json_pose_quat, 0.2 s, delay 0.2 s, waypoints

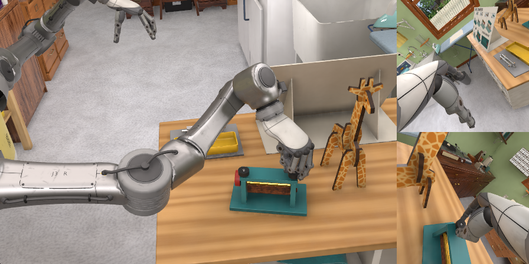R 815 -167 113, -1 1 -100, 51 -86 -1, 10, tips 16 32 134, 16 71 135, 7 47 69, -11 45 61. L 490 464 266, 0 0 -100, -100 0 0, 104, tips 9 10 133, 25 -112 135, 6 -113 135, -11 -113 131. Camera 510 -903 758, 10 83 -55, 98 -17 -8
{"right": {"position": [0.815, -0.167, 0.113], "rotation": [0.005, -0.964, -0.266, 0.005], "gripper": 0.010, "thumb": [0.016, 0.032, 0.134], "index": [0.016, 0.071, 0.135], "middle": [0.007, 0.047, 0.069], "ring": [-0.011, 0.045, 0.061]}, "left": {"position": [0.490, 0.464, 0.266], "rotation": [0.002, 0.707, -0.707, 0.000], "gripper": 0.104, "thumb": [0.009, 0.010, 0.133], "index": [0.025, -0.112, 0.135], "middle": [0.006, -0.113, 0.135], "ring": [-0.011, -0.113, 0.131]}}

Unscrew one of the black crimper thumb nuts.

{"right": {"position": [0.816, -0.168, 0.114], "rotation": [0.004, -0.951, -0.308, 0.005], "gripper": 0.000, "thumb": [0.016, 0.045, 0.131], "index": [0.018, 0.060, 0.132], "middle": [0.007, 0.048, 0.068], "ring": [-0.011, 0.047, 0.060]}, "left": {"position": [0.490, 0.464, 0.267], "rotation": [0.001, 0.707, -0.707, 0.000]}}
